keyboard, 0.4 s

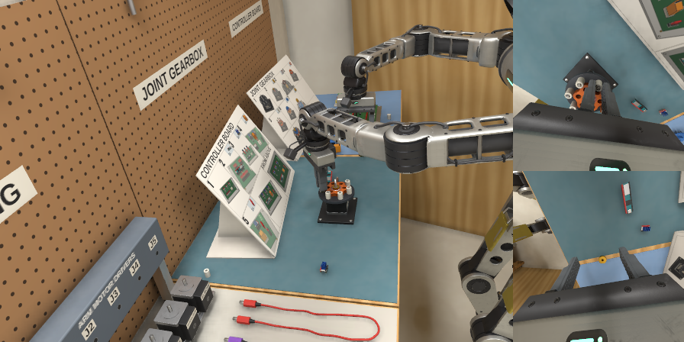R 220 595 1172, 0 100 0, -95 0 30, 73. L 72 630 953, 0 100 0, -26 0 96, 13. Base. Camera 728, -9 50 86, 98 18 0

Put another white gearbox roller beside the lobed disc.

L> f1 z11
